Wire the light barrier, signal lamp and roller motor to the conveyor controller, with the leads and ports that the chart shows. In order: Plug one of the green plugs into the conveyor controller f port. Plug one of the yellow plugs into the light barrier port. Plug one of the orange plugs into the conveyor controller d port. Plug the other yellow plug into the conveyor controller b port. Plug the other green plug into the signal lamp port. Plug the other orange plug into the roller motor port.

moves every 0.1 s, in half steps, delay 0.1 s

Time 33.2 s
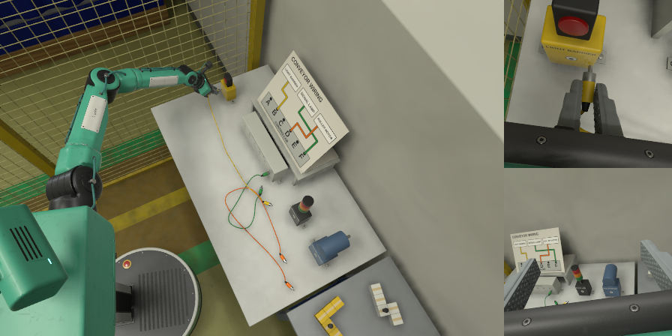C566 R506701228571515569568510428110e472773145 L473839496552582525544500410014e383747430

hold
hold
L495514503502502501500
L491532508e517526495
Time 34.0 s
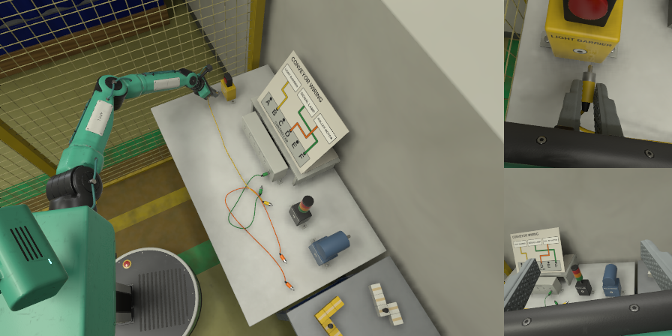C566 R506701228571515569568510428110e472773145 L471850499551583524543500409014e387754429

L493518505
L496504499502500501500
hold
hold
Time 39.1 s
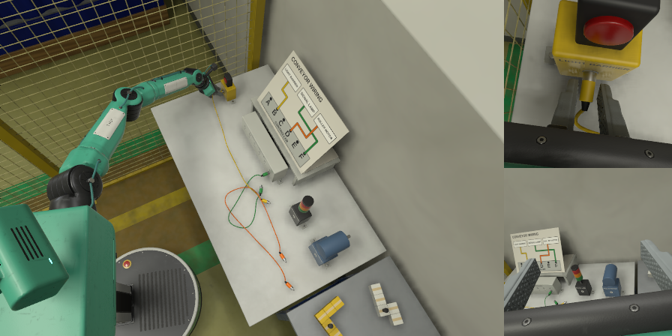C566 R506701228571515569568510428110e472773145 L476854505551583524542500409032e399765425

hold
hold
hold
hold
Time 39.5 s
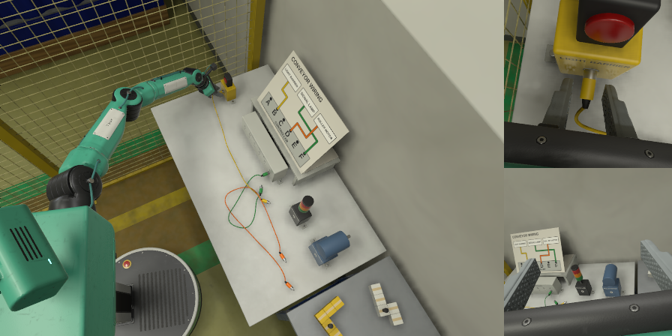C566 R506701228571515569568510428110e472773145 L476854505551583524542500409033e399765425

hold
L494480479501502498500
L490464458501504498500
L492456434500510500500
L501458410500518500500
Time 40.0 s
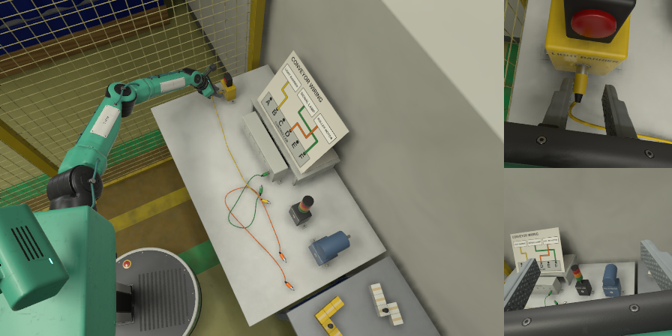C566 R506701228571515569568510428110e472773146 L475850501552582524541500409033e392759427

L512464396500526497500
L521472388500528497500
L527478388500528497500
L530482390500526497500
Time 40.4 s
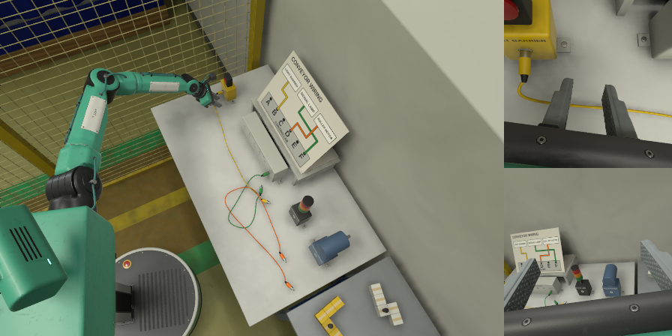C566 R506701228571515569568510428110e472773145 L478843481556582515526500403033e382746430

L533484393500524497500
L536486390500524497500
L534488391500522497500
L537488391500520497500e510502500
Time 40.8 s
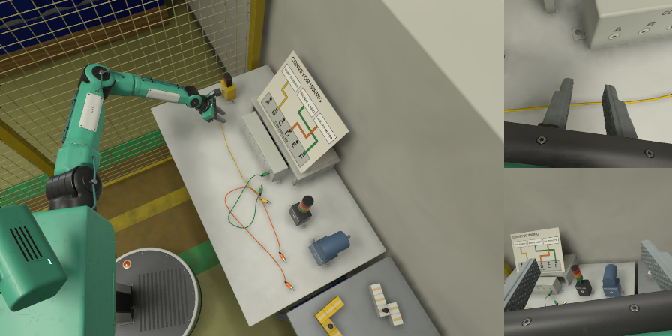C566 R506701228571515569568510428110e472773146 L485840458559581505508500400033e380742431

L538490394500520497500e516508500
L538492394498520499500e517518498
L536494395498518499500e523524498
L539494395500518497500
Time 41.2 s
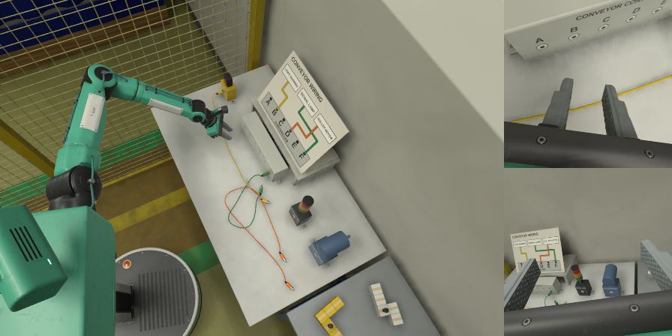C566 R506701228571515569568510428110e472773145 L493839435560580496493500400033e382744431

L540494394500518497500
L539496395498518499500
L539496395500518500500
L539496395501518498500
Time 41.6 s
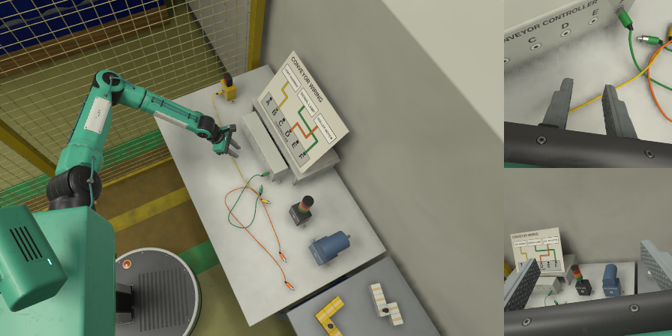C566 R506701228571515569568510428110e472773145 L502839413560579487480500402033e388750430

L539496398500518497500
L539498398500518497500
L539500395500518497500e554542482
L539500398498518499500
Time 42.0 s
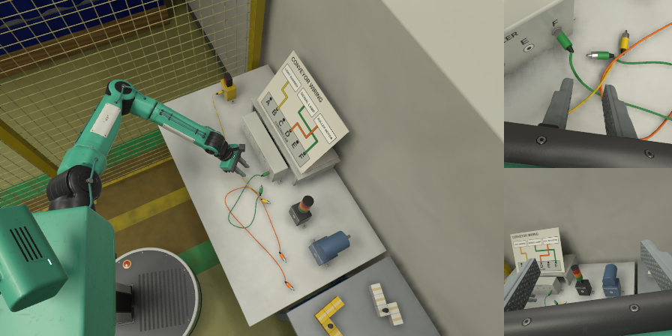C566 R506701228571515569568510428110e472773145 L511839390559578479467500406033e396760427

L541500399498520499500
L541504396498520499500
L541504399500520497500
L541504399500520497500
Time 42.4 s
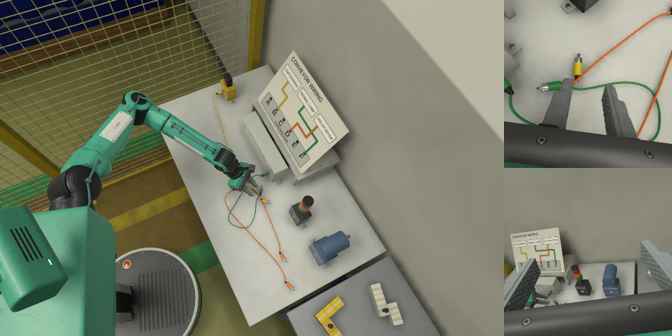C566 R506701228571515569568510428110e472773145 L520839369556578471454500411033e408768422

L542504398500520497500
L541508399498522499500
L541512399498524499500e573528451
L542514400498524499500e575526445
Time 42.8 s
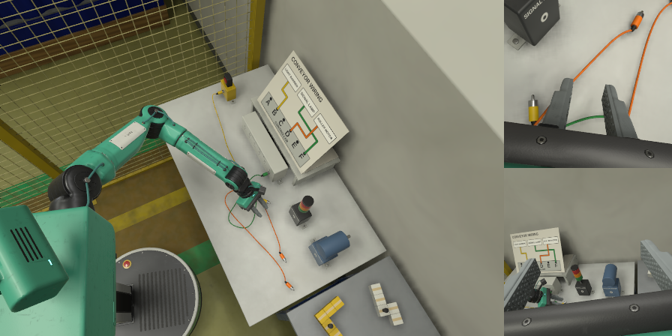C566 R506701228571515569568510428110e472773145 L529841347552577462441500420033e422777413

L541518405500526497500e572526440
L540526406498530496500e569526435
L536532418497530497500
L527538432498528499500
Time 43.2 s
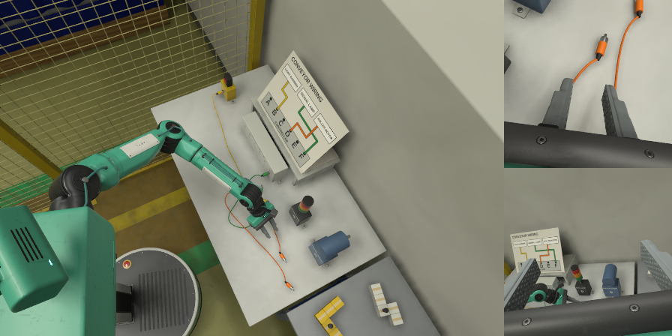C566 R506701228571515569568510428110e472773145 L539846326544575451425500433033e438783400

L519534454498522499500
L511528473498514499500
L503514490
hold
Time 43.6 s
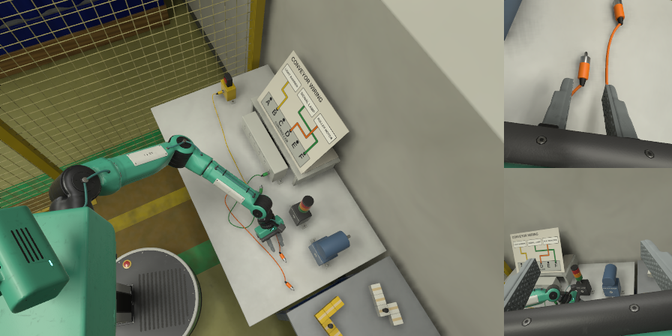C566 R506701228571515569568510428110e472773145 L544854315535574443415499447033e446787389

hold
hold
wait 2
L499500502
L499500504
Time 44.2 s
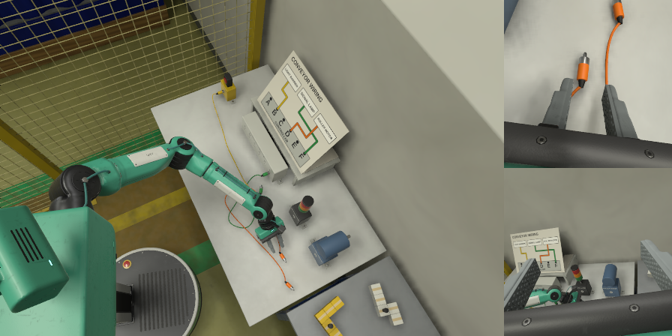C566 R506701228571515569568510428110e472773145 L544854314535574443415500447033e446788389

hold
hold
L499498502500502500500
hold
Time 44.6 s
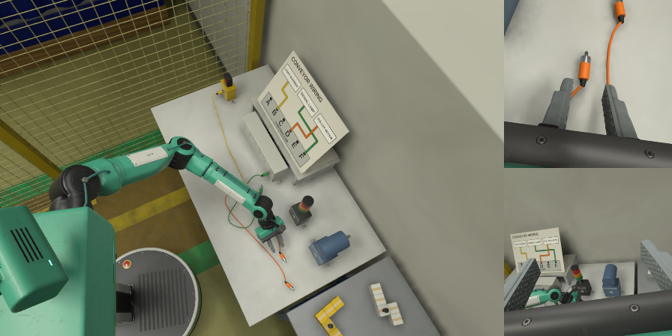C566 R506701228571515569568510428110e472773145 L544855315535574443415500447033e446788389

L500502497
L506510489500496500500
L514518483
L518524478501496498500
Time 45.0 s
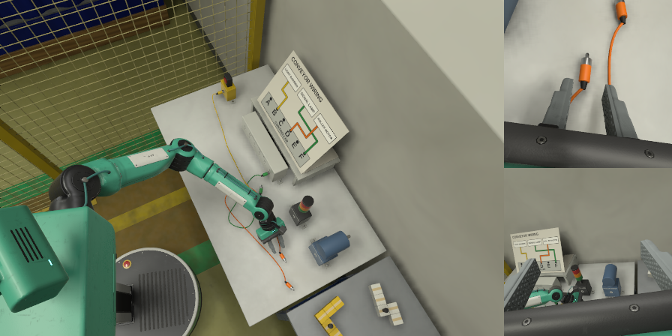C566 R506701228571515569568510428110e472773145 L545856313535574443416499446033e447788387

L516528477500496497500
L514526480
L510518485500498500500
L506512489
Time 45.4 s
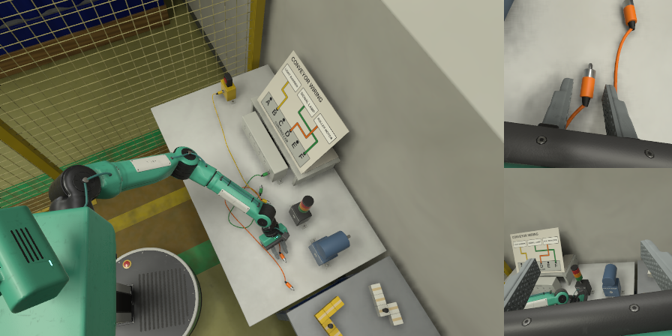C566 R506701228571515569568510428110e472773145 L549862309537574444417500445033e449791380

L501506496
hold
hold
L499498502500500500468
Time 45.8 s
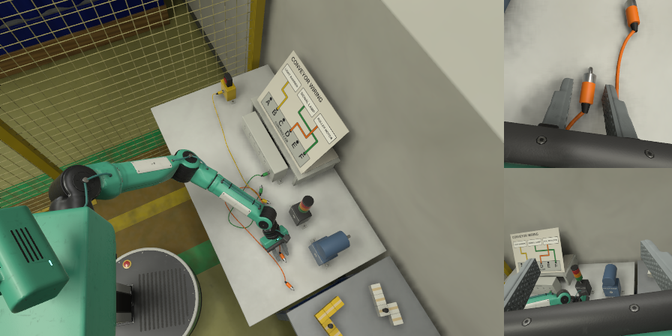C566 R506701228571515569568510428110e472773145 L550864308537574444417500444033e450792378

hold
hold
hold
hold
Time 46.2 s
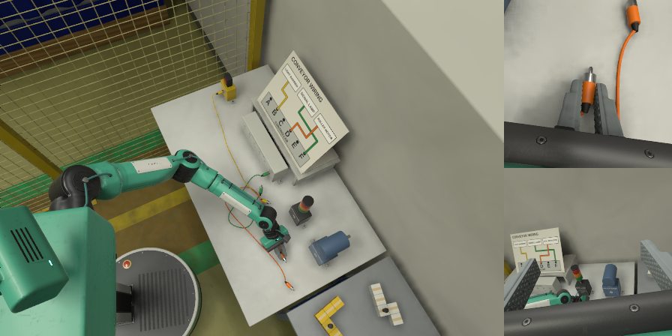C566 R506701228571515569568510428110e472773145 L550864308537574444417500444014e450792378

hold
L497498500
hold
L496490505
L493470515
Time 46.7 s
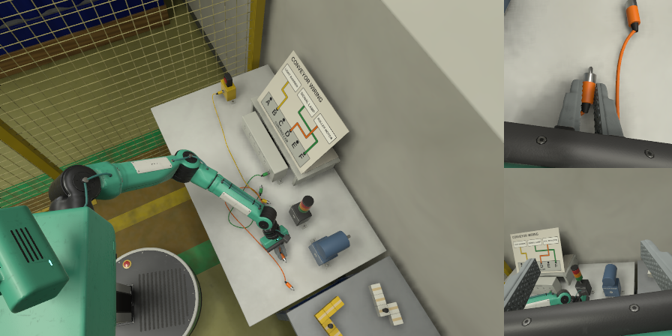C566 R506701228571515569568510428110e472773145 L550864308537574444417500444014e450792378

L489448530500498500500e494474542
L484428549500494500500
L481420562500488500500
L477420569500484500500
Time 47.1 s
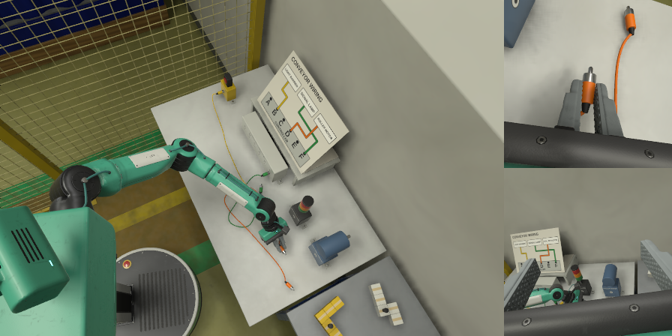C566 R506701228571515569568510428110e472773145 L548852315539575446419500441014e448787387

L476422574498480499500
L475426578497480500500
L474430579499480502500
L474432579500480500500e455456556
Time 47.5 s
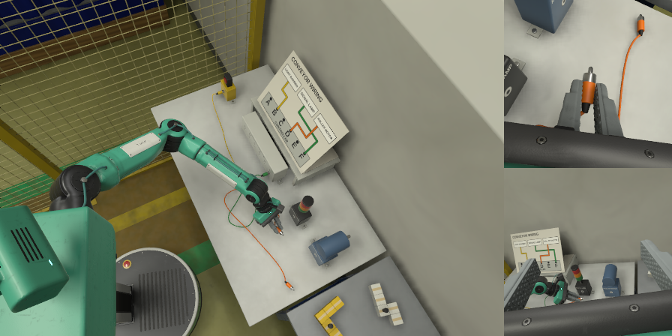C566 R506701228571515569568510428110e472773145 L543836332547574452429500430014e439779402

L473436581500480500500
L470438581500480500500
L470440584500482500500
L469440588500482500500
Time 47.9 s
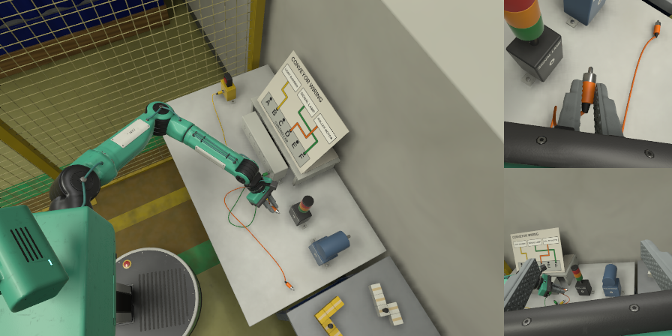C566 R506701228571515569568510428110e472773145 L537822350554574460440500420014e428770414

L469444588500480500500
L466448589500478500500
L465452590500478500500
L465454593500478500500
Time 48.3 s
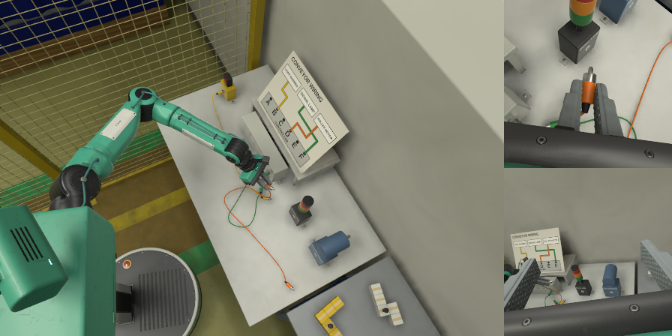C566 R506701228571515569568510428110e472773145 L531810369559574469453500412014e415761423

L464458595498478499500
L462466598500476500500
L460472596500474500500
L459482598500472500500
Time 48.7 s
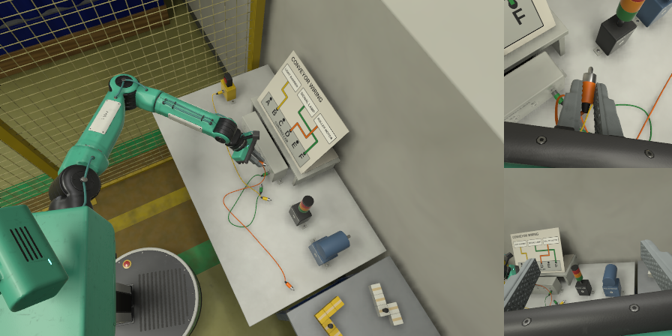C566 R506701228571515569568510428110e472773145 L523802390564574479469500405014e401752428

L459494598500470500500
L459508595500468500500
L459524588500464500500
L462542575500462500500
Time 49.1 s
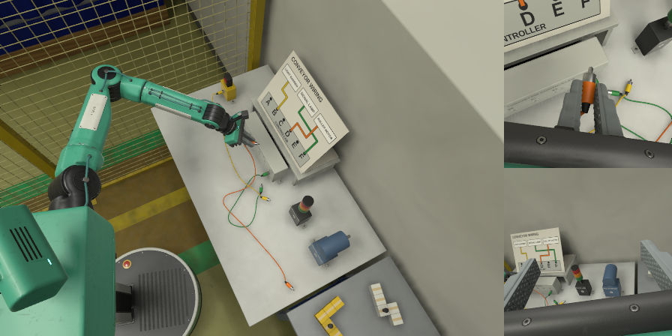C566 R506701228571515569568510428110e472773145 L515802411567574494492500400014e389743431

L470558558501462498500
L479572542501464498500
L488582524500464500500e519536495
L498590506500464500500e536554491
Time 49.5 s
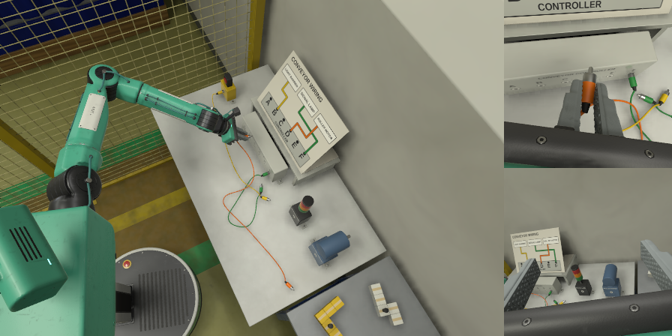C566 R506701228571515569568510428110e472773145 L509816423567573513519500402014e385743431

L505590494501466498500e540566486
L511584483500470500500e544572481
L514566480500478500500
L512548482500488500500
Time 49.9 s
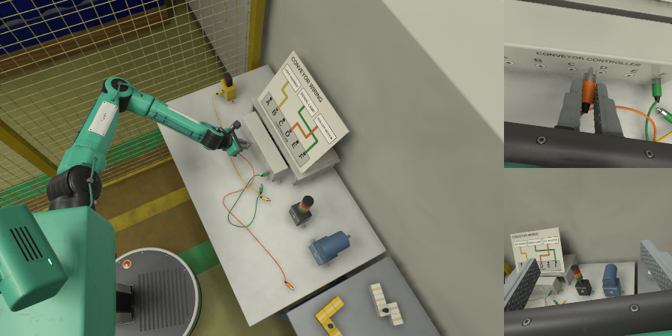C566 R506701228571515569568510428110e472773145 L511835422562574528541499409014e393756428

L506528487500494500500
L502510491
hold
L498498499
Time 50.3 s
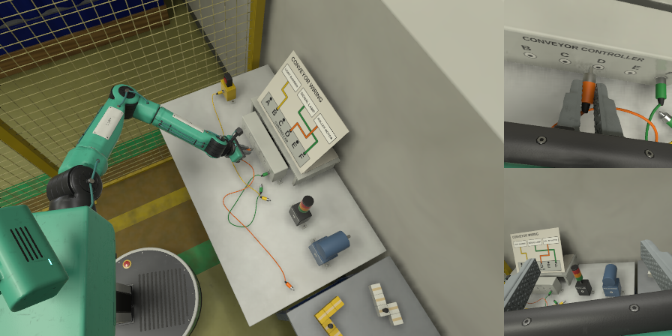C566 R506701228571515569568510428110e472773145 L512841420561574530545500411014e396763426

hold
hold
hold
L498498496
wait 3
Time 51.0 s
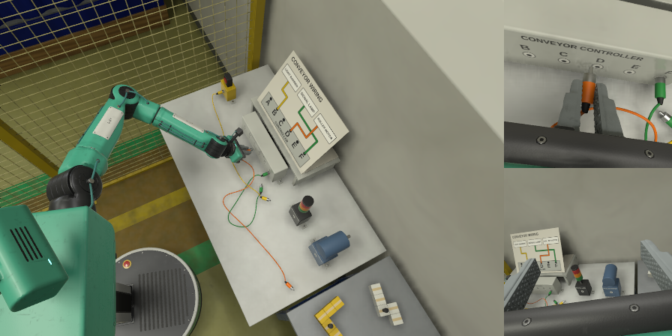C566 R506701228571515569568510428110e472773145 L512841419561574530545500411014e397763426

L504516495
L509534492
L513548490
L518552491501498498500
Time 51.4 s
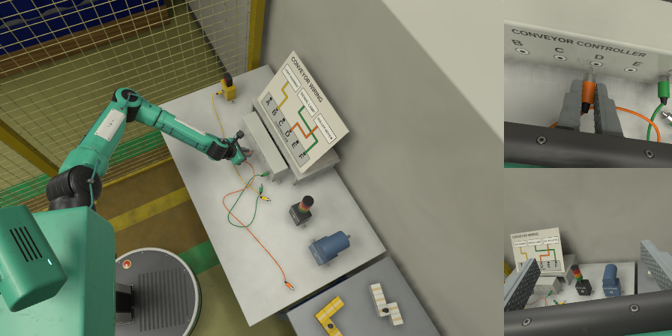C566 R506701228571515569568510428110e472773145 L514846418561574530545500411014e398766424

L518538497
L517520501
L516506505
L515500507
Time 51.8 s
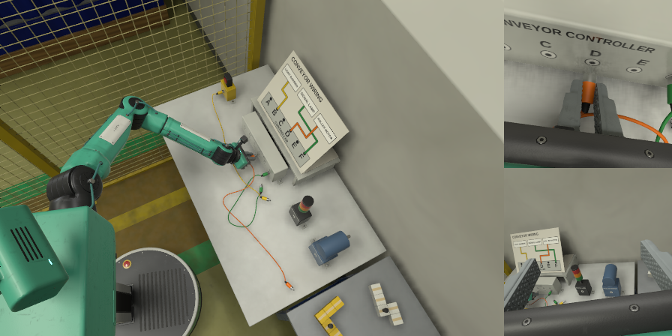C566 R506701228571515569568510428110e472773145 L518854418561573531546500411014e402773421

L515496507
L515496507
L515496507
L516498508
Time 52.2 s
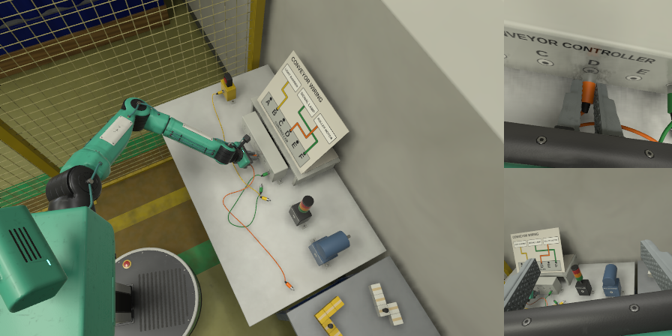C566 R506701228571515569568510428110e472773145 L520854419560574531546500411014e405774420

hold
hold
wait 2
L502498501
L496496499
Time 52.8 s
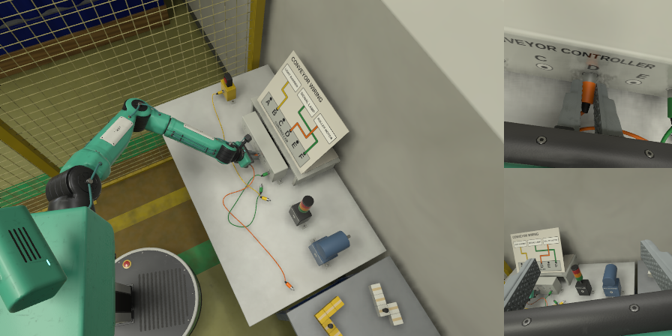C566 R506701228571515569568510428110e472773146 L521854420560574531546500411014e406774420

L494496498
hold
hold
hold
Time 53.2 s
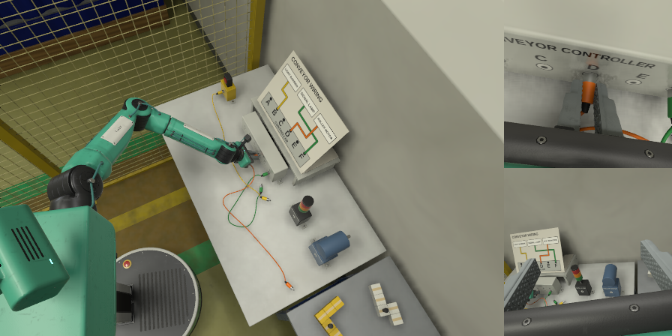C566 R507701228571515569568510428110e472773145 L521854420561573531546500411014e405774420

L497496497500500500519
hold
hold
hold
